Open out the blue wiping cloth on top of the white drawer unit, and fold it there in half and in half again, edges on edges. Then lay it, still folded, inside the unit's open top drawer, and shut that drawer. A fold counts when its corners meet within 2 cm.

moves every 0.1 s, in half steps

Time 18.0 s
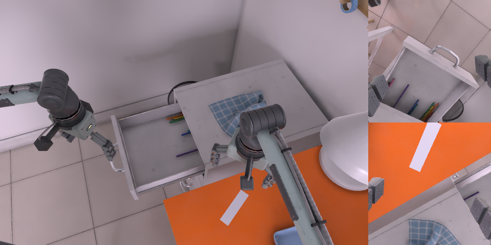C558 R533665314500600500410500543116e552616232 L438665332500600500410500544116e354616322

hold
R498500502500500498500
R492502512502500488500
R482504526506502472500e476472524
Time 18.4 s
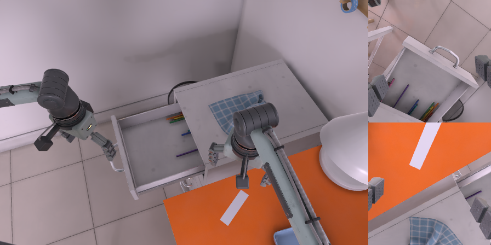C558 R532665316507600501410505544116e551615233 L438665332500600500410500543116e354616322

R471504539513502456500e457454533
R463502549519500444500e443444541
R459498555527496440500e429438543
R455490555533492441500e421434537
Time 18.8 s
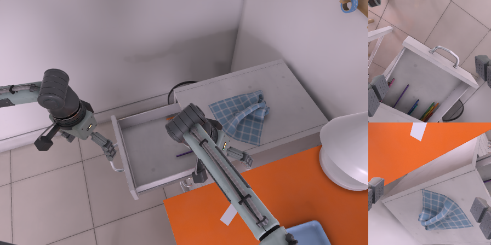C558 R524665327546587516418535546116e539604242 L438665332500600500410500544116e354616322

R453486549535486445500e419438531
R455486539533482455500e426446523
R463490529527484468500e440460513
R476494518516488480500e460476507
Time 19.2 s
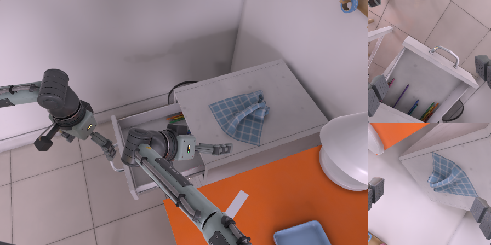C558 R515663335567563539426549547116e523592247 L438665332500600500410500544116e354616322

R488496508e482490502
R496498502502498498500
hold
hold
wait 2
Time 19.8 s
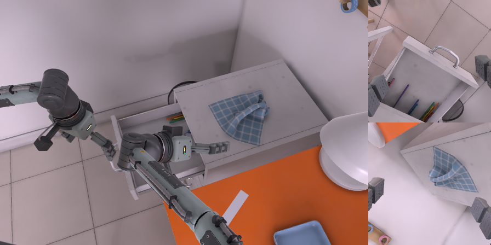C558 R515662335568561541427550547116e520591248 L438665332500600500410500544116e354617322

R498500506502496500500
R496498514504494500500
R494496520508490500500
R489492530512486500500
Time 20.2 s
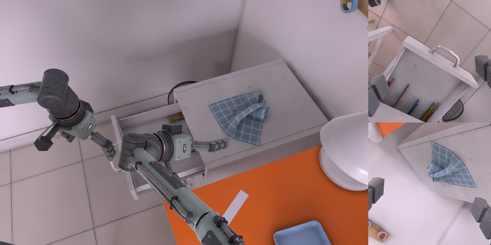C558 R514662337566560545425549545116e521591248 L438665332500600500410500544116e354617322

R485490538514482500500e518512500
R479486544516478500500e524518500
R475482548520474500500e524516498
R471476551522470500500e526518496
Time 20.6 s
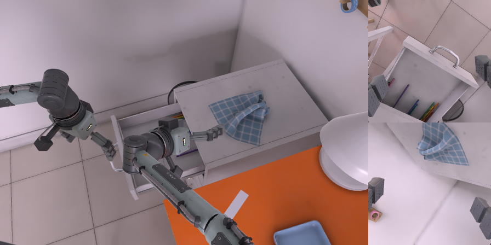C558 R510659347557553563418543538116e525594248 L438665332500600500410500544116e354616322

R465470553524464498500e530520493
R463464553526460496500e534524491
R461456549526458494500e538526487
R459448543526456492500e542530483
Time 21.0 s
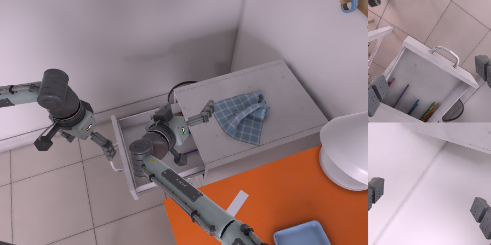C558 R502651359537538585411540521116e532599246 L438665332500600500410500544116e354616322

R459446535528452488500e546534479
R462442525528450483500e550536475
R464442511528450479500
R466444499528452473500
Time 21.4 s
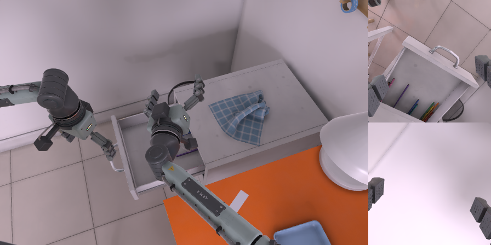C558 R493639365507517598413549497116e542606241 L438665332500600500410500544116e354616322

R470452485529454467500
R474462474529454461500
R481476464527456456500
R487492456525460450500
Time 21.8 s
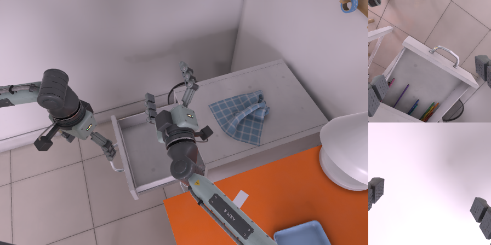C558 R487631360476500597435574483116e551615232 L438665332500600500410500544116e354616322

R493506452523464446500e539548453
R503524448521468444500e535546451
R511540446517472442500
R523554448513478440500
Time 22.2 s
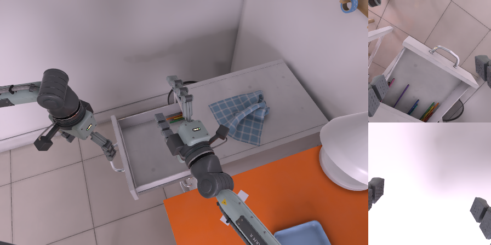C558 R487635349453502588476596485116e559625221 L438665332500600500410500544116e354616322

R533564453511482438500
R543572455507484438500e521542448
R553578457503488440500e517540450
R563580461499494442500e513534454
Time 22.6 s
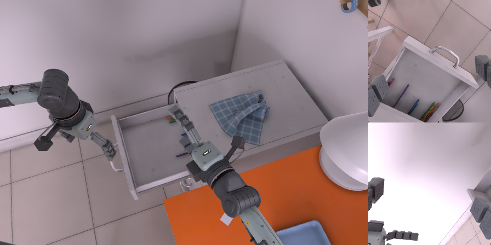C558 R497650338449521583524597490116e563633210 L438665332500600500410500543116e354617322

R569578463497496446500e511528452
R575572467497498448500e507524458
R577568469495500452500e505524462
R575558471493502456500e503516466
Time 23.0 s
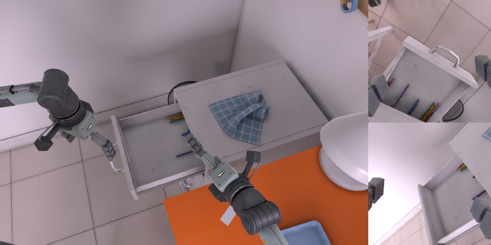C558 R512667331460542582560580489116e565639200 L438665332500600500410500544116e354617322

R573552471493504460500e503516466
R566544473493504466500
R558536477492504472500
R548528481494504476500
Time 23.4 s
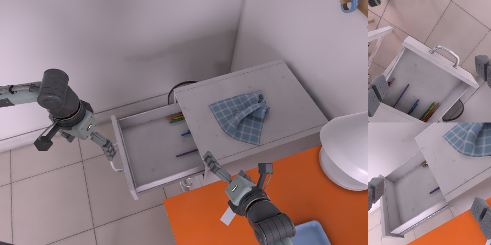C558 R526676325473554580576562484116e565642193 L438665332500600500410500544116e354616322

R536520485494504482500
R526512490496502488500
R514506496498502494500
R504502498
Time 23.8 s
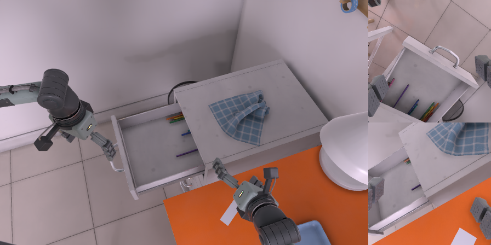C558 R533680322482559579583552480116e565642191 L438665332500600500410500543116e354616322

hold
hold
hold
L502500502
L506500508504500498500
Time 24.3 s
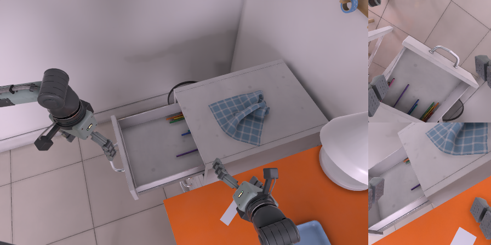C558 R533680322482559579583552480116e565642191 L438665332500600500410500543116e354616322

L512502520508500496500
L519504534512502494500
L527502548516502490500
L535500561522502488500e510496500
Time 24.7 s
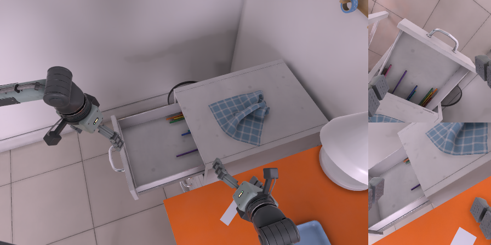C558 R533680322482559579583552480116e565642191 L443665341506599510410501544116e356617323

L541498573530504487500e512492500
L546492587536506487500e514496502
L550484597540510487500e516498504
L552476605544512487500e518498504
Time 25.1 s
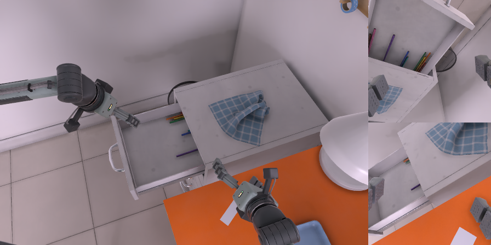C558 R533680322482559579583552480116e565642191 L454663360517592535413497550116e360616324

L556466613550516487500e518498504
L558454615556520489500e520498504
L560442613562524491500e522498504
L562430605566528495500e522498504
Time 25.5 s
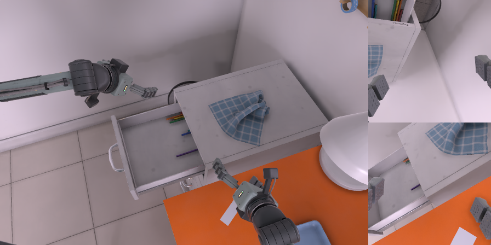C558 R533680322482559579583552480116e565642191 L467652385531569565421480558116e365615325

L566422595568530501500e526498504
L571416581572534507500e528500504
L573412563574538513500e526502504
L577414543574540517500e526502504
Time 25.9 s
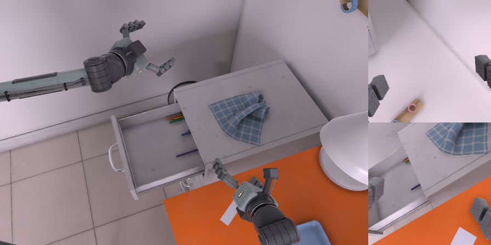C558 R533680322482559579583552480116e565642191 L483634401548532582440444557116e372615325

L580422525576542523500e528500502
L584434505575544531500e528502502
L584450487573544537500e530504505
L582472473571544543500e530506505
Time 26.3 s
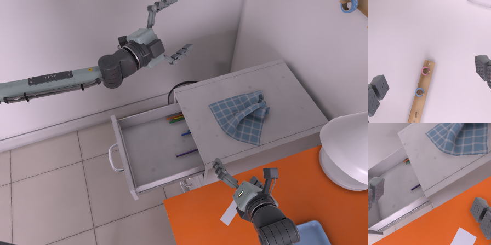C558 R533680322482559579583552480116e565642191 L501621401569504572474408530116e379614326

L579496463569542549500e528506502
L573518459567542551500e530506503
L563538459563540553500
L551558463559536557500
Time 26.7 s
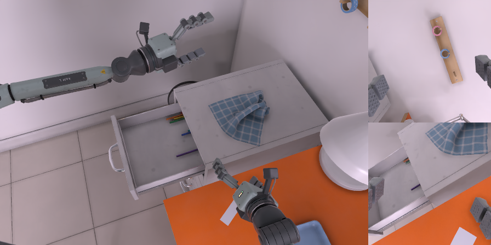C558 R533680322482559579583552480116e565642191 L516627393587505549515403483116e385615326

L539570469555532557500
L526574476551530557500
L514580486545526557500e526502498
L502578496541522555500
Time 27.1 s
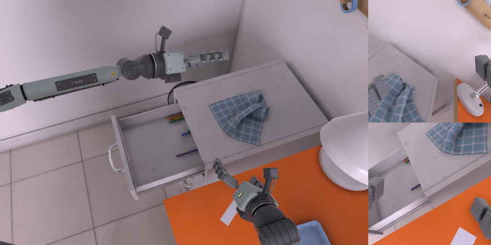C558 R533680322482559579583552480116e565642191 L521641388590524536541426447116e391616326

L492576504537518551500
L484568508531516547500e518502498
L480560512527514542500e516504498
L478552516523510538500e516502498
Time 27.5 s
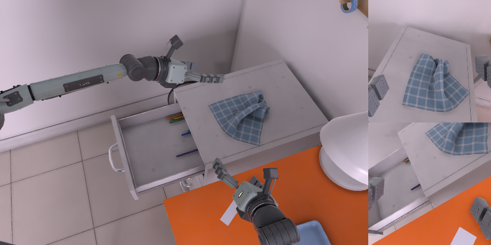C558 R533680322482559579583552480116e565642191 L517658390581548534554464424116e395617325

L480540514519508532500e514500498
L482530514516506526500e512500498
L486524510512504520500e510500498
L490514508508502512500e506498498
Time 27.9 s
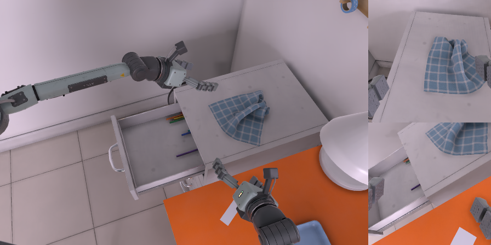C558 R533680322482559579583552480116e565642191 L514664393573558537555483418116e398617325

L494506504504500506500e502498498
hold
hold
hold
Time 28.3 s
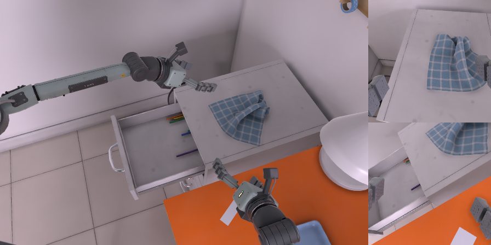C558 R533680322482559579583552480116e565642191 L513665393572559538555485418116e398617325

R521510528492504490460 L510522500504496500460
R541522557484508480460 L518546500508494500460
R549528569482510476460 L524560500510492500460e538498491
R551526567482510474500 L522556498510492500500e542498487
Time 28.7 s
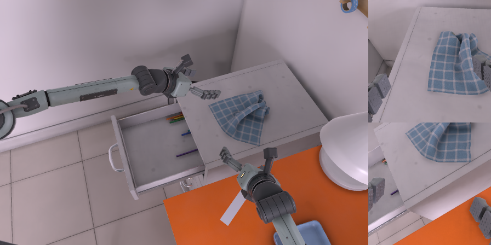C558 R542684333495569572588537470111e565639204 L517674393570556544559489420107e403617324

R551526567484512474460 L522554496510492500460e554494481
R549528565484512476460 L520554500510490500460e564492473
R541522557486510480460 L518544500508492502460e558496475
R535518547488508482460 L516536498506494502460e538508487
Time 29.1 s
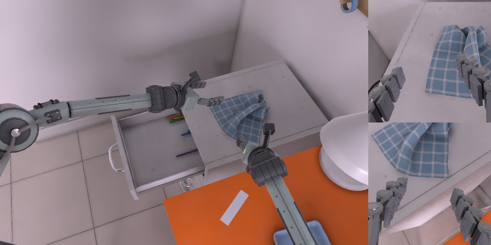C558 R551689346512577563590519461058e561635223 L521685393567553552564495423072e415616319

R531516541490506484465 L512534498506494500460
R535520549488508482500 L516544498506494500462
R543526559484510478500 L520548500508494500500e489578532
R533520547488508482500 L514534502508494500500
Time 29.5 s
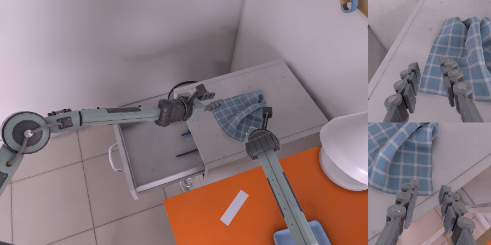C558 R560694357526580554589502455030e555635238 L525695392564551557567499426030e416626323

L504512504504496498500
L502496500
hold
hold
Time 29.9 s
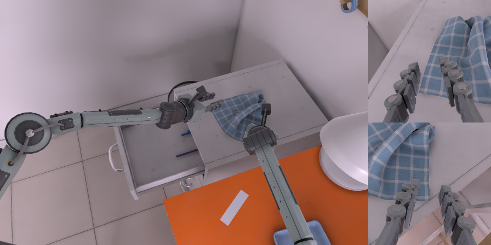C558 R560694359528580553589500454030e553635242 L525695393564550559568500426030e415630324

hold
R502500500
L500502498
R502500498
hold
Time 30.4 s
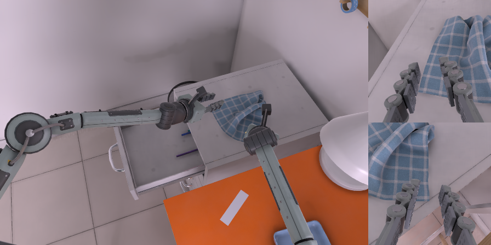C558 R561694358528580553589500454030e553635242 L525695393564550558568500426030e415630324

hold
hold
R498522510494500502500 L500520506500498500500e500524506
R498542518488500506500 L500540514500496500500e502548510
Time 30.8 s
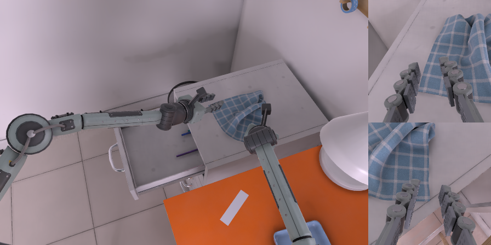C558 R561696359527581552589500454030e552635243 L525696393564550559568500427030e415632324

R498550520486500508500 L500550516e498560512
R500542516490500506500 L500542512500498500500e498556510
R498534510494500502500 L498536508500498500500
R498532506496500502500 L498532506500498500500
